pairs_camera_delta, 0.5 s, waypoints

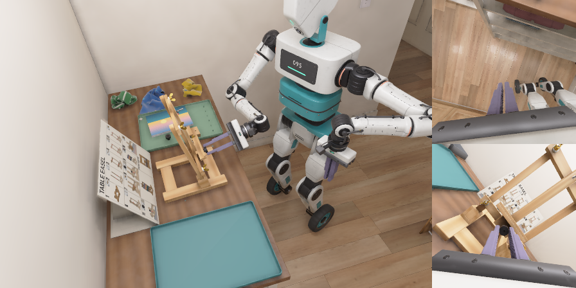R -36 21 1308, -91 42 0, -42 -91 0, 26. L 437 126 1171, 9 72 69, -63 -49 60, 6. Base. Camera 1042, -9 -72 -69

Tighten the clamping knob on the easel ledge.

R: position x=+0 y=-1 z=+0 rotation rx=-25.4 ry=+11.0 rz=+0.2 grip=-2 | L: position x=+0 y=+0 z=+0 grip=+2 | base forward=+0 left=+0 turn_left=+0.0
